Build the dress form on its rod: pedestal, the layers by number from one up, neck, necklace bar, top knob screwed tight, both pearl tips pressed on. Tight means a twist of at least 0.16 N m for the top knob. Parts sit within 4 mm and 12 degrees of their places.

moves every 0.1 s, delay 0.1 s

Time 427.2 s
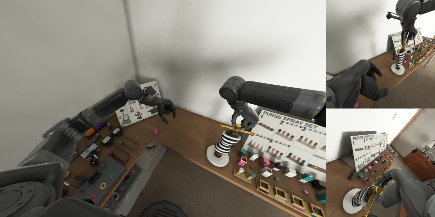C541 R593600335500600502595501469022t514527624i525564626m506563626r490542556l478542551e611537279 L509595342538584461427502431023t515479625i515427626m506457574r490460566l479461560e409585312 E515542

R499501499500489501500t500498500i500502500m500502500
R500501499500469500500t500498500i500503500m500502500e513494486
R500500499500450500500t501495500i500507500m500506500r500499502l500499502
R500498498500442500500t501497500i499505500m501507499r500499503l500499503e529492465
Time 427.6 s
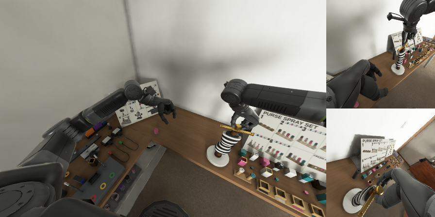C541 R593601335499600501600501505028t514524624i525568626m506567626r490541557l478542551e615536273 L509595342538584461427501431023t515479625i515427626m506457574r490460566l479461560e409585312 E515542

R500498497500440500500m501504499r500499507l501498506
R500498498500440500500l501499503e531501455
R501499499500439501500m500499500r500500504l500500502
R500499499500441501500r500500502l500500502
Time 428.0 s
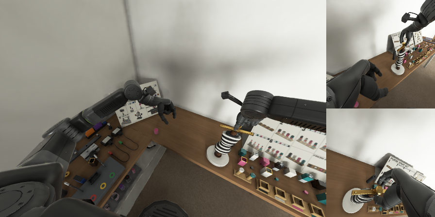C541 R593601335498600499563502577034t515523624i524571626m506571625r490540563l478540556e627536256 L509595342538584461427502431023t515479625i515427626m506457574r490460566l479461560e409585312 E515542

R500499499501444501500r500500502e520508459
R500499499501450501500r500500502
R500499500501456501500l500500501
R500499500500459501500
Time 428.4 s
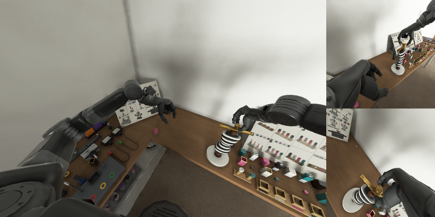C541 R592601335499600498498502600033t515522624i524571626m506571625r490540565l478540558e633539244 L509595342538584461427502431023t515479625i515427626m506457574r490460566l479461560e408585313 E515541

R500499500500460501500
R500498500501461500500l501499501
R500498500501460500500e501521505
R500498499500457500500e498530515
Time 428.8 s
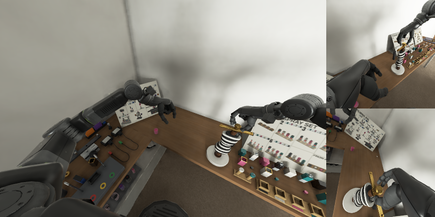C541 R593601335500600498447502585033t515523624i524571626m506571625r490540566l479539559e634544244 L509595342538584461427501431023t515479625i515427626m506457574r490460566l479461560e409585312 E515541

R500499499500454501500e495533523
R499499499501464501500
R499499499501482501500
hold
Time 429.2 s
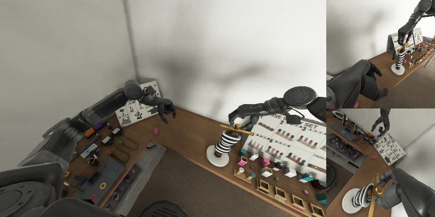C541 R593601335500600499414500551033t515523624i524571626m506571625r490540566l479539559e632552249 L509595342538584461427501431023t515479625i515427626m506457574r490460566l479461560e408585312 E515542

hold
hold
hold
hold
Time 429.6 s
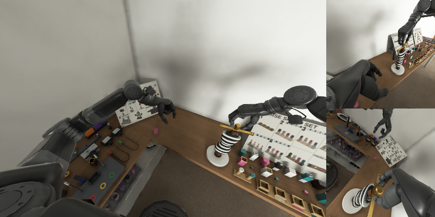C541 R593600335500600499414500551033t515523624i524571626m506571625r490540566l479539559e632552250 L509595342538584461427502431023t515479625i515427626m506457574r490460566l479461560e408585312 E515542

hold
Rt500501500i500497499
R499499499500501499500t500505500i500493499m500496500
Ri500494500
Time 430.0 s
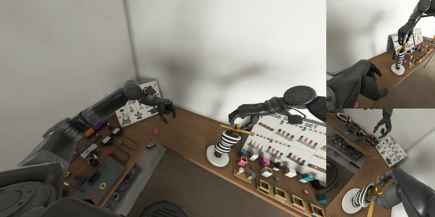C541 R593601335500600498414501552030t515524624i524567625m506570625r490540566l479539559e632552250 L509595342538584461427501431023t515479625i515427626m506457574r490460566l479461560e408585312 E515542

R500499499t500504500i500496500m500496500
R500499499500501500500t500504500i500501500m500496500
Rt500499500m500496500
R499499499500502500500m500496500
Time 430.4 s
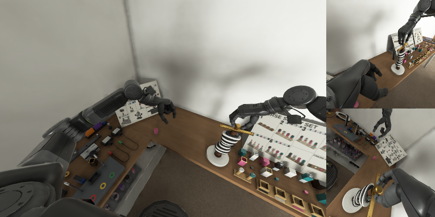C541 R593601335500600498415501553024t515527625i524566625m506565625r490540566l479539559e632552250 L509595342538584461427501431023t515479625i515427626m506457574r490460566l479461560e409585312 E515542

R499499499500505500500t501507498i499496499m500498499
R499499499500520500500t501514497i499493499m500496498r500500497l500500498
R499499499500536500500t501510498i499495499m500497498
R499499499500544500500t501511498i499495499m500496499r500500497l501500497
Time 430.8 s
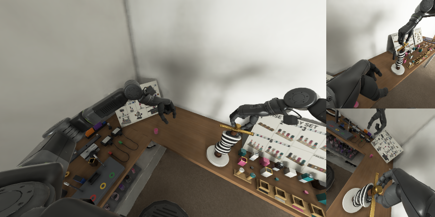C541 R593601335500600498431502572021t514528624i524564625m506564625r490540564l479539558e634551245 L509595342538584461427501431023t515479625i515427626m506457574r490460566l479461560e408585312 E515541

R499499499500544500500t502512497i499494498m500495498r500500497
R499499499500543500500t503515496i499493498m500493497r500500497l501501498
R498499500500544500500t503517495i499491498m499492497r500500497l500500498
R499499500500546500500t504519494i498491497r500500497l500500498
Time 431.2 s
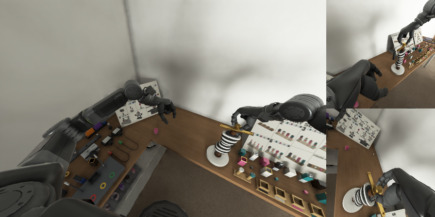C541 R593601335499600498483502599020t513529624i524564625m506564625r490540560l479540555e635548242 L509595342538584461427501431023t515479625i515427626m506457574r490460566l479461560e409585313 E515542

R499499500500548500500l500500498
R499499500500552499500r500501498l500501498
R499499500500556499500l500501498
R500499500500558499500e479495544
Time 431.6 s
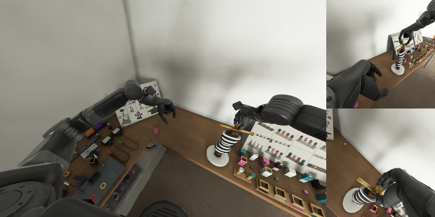C540 R593601335498600499551502586020t513529624i524564625m505563624r491541558l479540552e631547252 L509595342538584461427501431023t515479625i515427626m506457574r490460566l479461560e409585313 E515542

R500499500500558500500r499501499l500501499
R500499500499559499500
R499499500499559499500e467490545
R499499500499558499500t505519494r500501499e463474541
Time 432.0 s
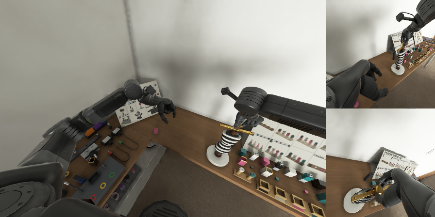C541 R593601335498600501597502525020t513529624i523564625m505563624r490542557l478541551e621546270 L509595342538584461427502431023t515479625i515427626m506457574r490460566l479461560e409585313 E515542

R500499499499548499500e468470530
R500498499499528500500
hold
hold
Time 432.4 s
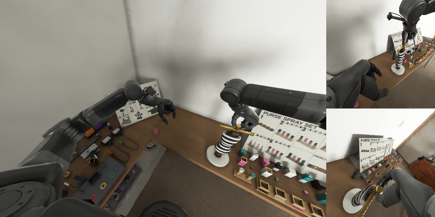C541 R593601335499600502598501481020t513529624i523564625m505563625r490542556l478541551e613539277 L510595342538584461427501431023t515479625i515427626m506457574r490460566l479461560e409585312 E515542

Rt505515496i499492498m500494498e498494500
R500499499500499500500t502506499i500497499m500498499
R500499499500498500500t499500500i500501500m500501500e498492500
R501499499499494500500t500499500e500492498
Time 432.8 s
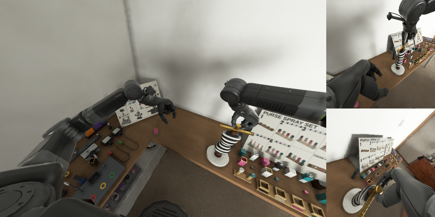C541 R593601335499600502599501483023t513528624i524565625m505565625r490542556l478541551e613537277 L509595342538584461427502431023t515479625i515427626m506457574r490460566l479461560e409585312 E515542

R501499500499476501500t500499500i500502500m500502500
R501500499500455501500t500498500i500502500m500502500e522493474
R500499498500442500500t500497500i500504500m500504500
R500499497500440500500t500497499i500502500
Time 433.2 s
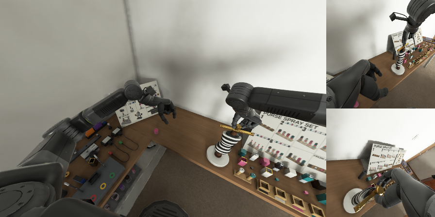C541 R593601335498600501594501533027t513525624i524567625m505567625r490542556l478541551e619534268 L509595342538584461427501431023t515479625i515427626m506457574r490460566l479461560e409585312 E515541

R500498498500439500500i500502500r500499501l500499501
R500499498500440500500t501499500r500499504l500499504
R500499499501443500500i500502500m501501500l500499503
R500499499501447501500t502500500r500499507l501499506e517509463
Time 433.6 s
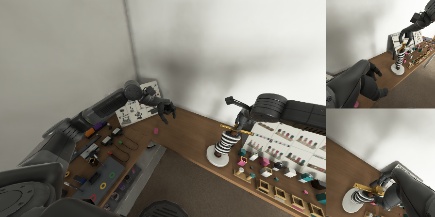C541 R592601335499600499533502594032t514523624i524570625m506570625r490541560l478540555e630538251 L509595342538584461427501431023t515479625i515427626m506457574r490460566l479461560e408585312 E515541

R500499499500452501500t501500500r500499505
R500498500500457501500r500499504l501499504
R500498500500460501500r500500502
R500498500501461501500l500500501
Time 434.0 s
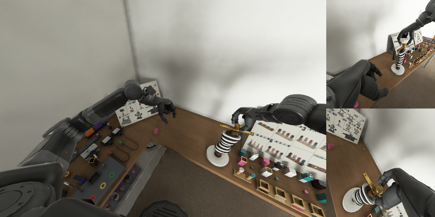C541 R593601335499600497481502598033t514523624i524570625m506570625r490540565l479539559e634540243 L509595342538584461427502431023t515479625i515427626m506457574r490460566l479461560e409585313 E515542

R500498500501461501500
R500499500501461500500e500521508
R499499499501458500500e498530515
R499500498500452500500e493532525 Le500499500
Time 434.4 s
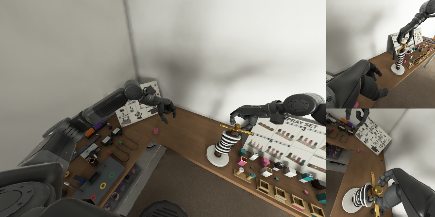C541 R593601335500600498427501569033t514523624i524571625m506570625r490540566l479539560e634548245 L509595342538584461427501431023t515479625i515427626m506457574r490460566l479461560e409585313 E515542

R499499499500453500500
R499500499500470500500
R499498499500488500500
hold
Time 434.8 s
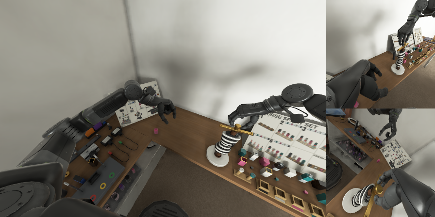C541 R593601334500600498408501539033t514523624i524571625m506570625r490540566l479539560e631553253 L509595342538584461427501431023t515479625i515427626m506457574r490460566l479461560e408585312 E515541

hold
R499499499
hold
hold
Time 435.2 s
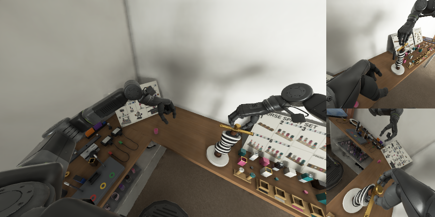C541 R593601335500600498408501539033t514523624i524571625m506570625r490540566l479539560e631553253 L509595342538584461427501431023t515479625i515427626m506457574r490460566l479461560e408585312 E515542

hold
Rt501503500i500497500m500497500
Rt501504500i500496500m500496500
R500499499500501500500m500496500
Rt500503500i500496500m500496500
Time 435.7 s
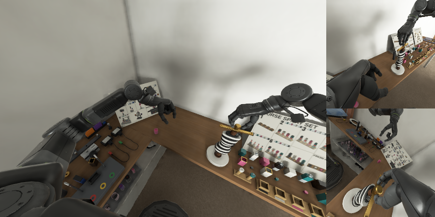C541 R593601335501600498408501539026t515526624i524567625m506567625r490540566l479539560e631553253 L509595342538584461427501431023t515479625i515427626m506457574r490460566l479461560e408585312 E515542

Rt500503500i500496500m500496500
R499499499501501500500i500501500m500496500
R499499499501502500500i499499500m500499500
R500499499500506500500t501510498i499495499m500497498r500500498l500500498
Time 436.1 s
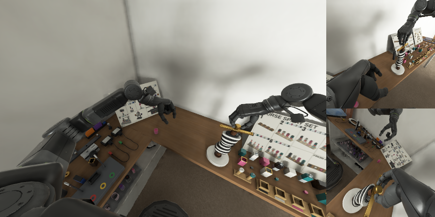C541 R593601335500600499408501540023t515527624i524566625m506564625r490540566l479539560e631554252 L509595342538584461427501431023t515479625i515427626m506457574r490460566l479461560e408585312 E515542

R500499499499521500500t501513496i499493498m500495497r500500497l501500497
R499499499500539499500r500500497
R499499499501546499500t501513496i499493498m500493498r500500497l501501497
R499498499501545500500r500500497e507489479
